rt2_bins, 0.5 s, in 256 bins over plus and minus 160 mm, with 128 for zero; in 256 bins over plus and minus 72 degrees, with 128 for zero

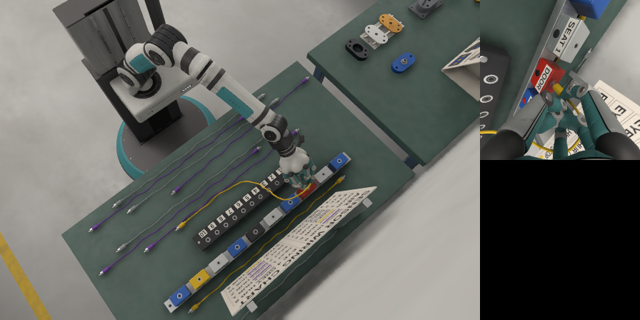R 800 209 99, 69 7 -72, 68 -40 61, 20, tips 0 20 113, 10 5 142, -15 -15 88, -6 12 146, -23 -8 146. Base. Camera 944 -186 1311, -27 21 -94, 62 78 -1

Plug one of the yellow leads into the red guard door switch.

0 130 128 132 128 128 127 226 128 128 128 128 128 128 128 128 128 128 128 128 128 128 128 128 128 128
